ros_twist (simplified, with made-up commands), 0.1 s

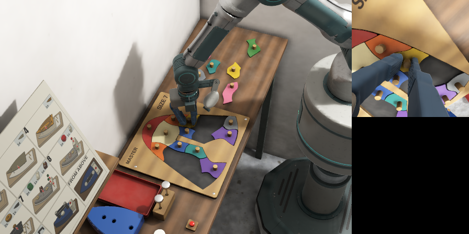R 493 244 24, -4 -3 -100, -88 -47 5, 17. Camera 76 1197 1336, 28 -56 -78, -92 -39 -5

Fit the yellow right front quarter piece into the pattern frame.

twist: {linear: {x: 0.000, y: 0.000, z: 0.000}, angular: {x: 0.00, y: 0.00, z: 0.00}}
gripper: {position: 0.028}
